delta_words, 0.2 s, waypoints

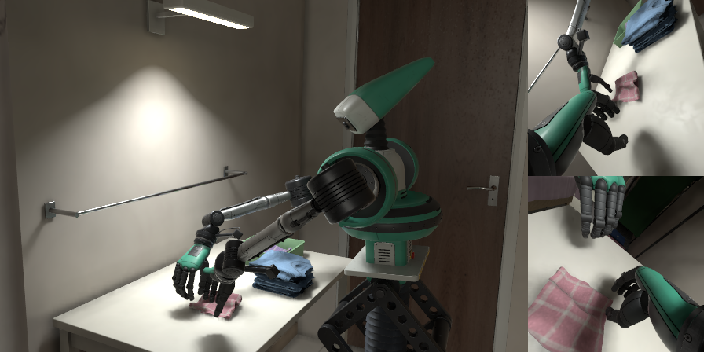R -191 546 1295, -2 100 -3, -47 -3 -88, 33, tips 15 24 124, 21 71 125, 4 72 125, -12 71 121, -28 74 109. L -113 514 1143, -27 95 13, 14 18 -97, 44, tips 15 -17 124, 21 -76 126, 4 -76 126, -13 -77 121, -27 -78 109. Base. Camera 1414, 0 15 99, 100 -1 0

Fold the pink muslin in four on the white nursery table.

R left 1 down 14 near 4 tipaway 0 close 1t500499500i500499500m500499500r500500500l500500500 L right 0 tipaway 0 open 1t500500500i500500500r500500500l500500500 B500499500
